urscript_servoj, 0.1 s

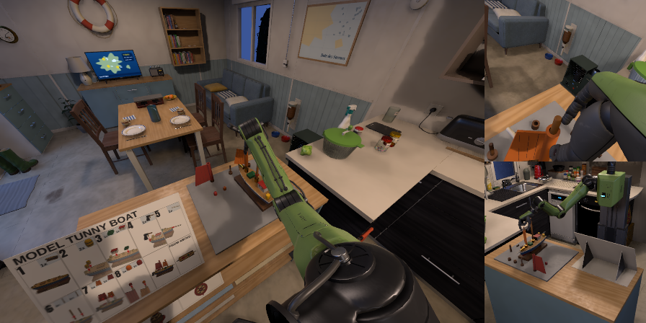R joints 39 29 90 -96 60, 624 -426 247, 27 8 -96, 40 -92 4, 18, tips 15 23 125, 15 70 126, 6 43 73, -10 40 66. Torso joints 838. Base. Head -34 40. Camera 120 -48 703, 63 -43 -64, -56 -83 0
servoj([0.6811, 0.5130, 1.5642, -1.6782, 1.0401])
rq_move(206)
set_thumb([0.015, 0.023, 0.125])
set_index([0.015, 0.070, 0.126])
set_middle([0.006, 0.043, 0.073])
set_ring([-0.010, 0.040, 0.066])
set_torso([0.838])
set_base([0.000, 0.000, 0.0000])
set_head([-0.5963, 0.7000])

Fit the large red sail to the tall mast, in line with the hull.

servoj([0.6997, 0.5247, 1.5947, -1.7289, 1.0372])
rq_move(207)
set_thumb([0.016, 0.023, 0.125])
set_ring([-0.010, 0.040, 0.065])
set_base([0.000, 0.000, 0.0004])
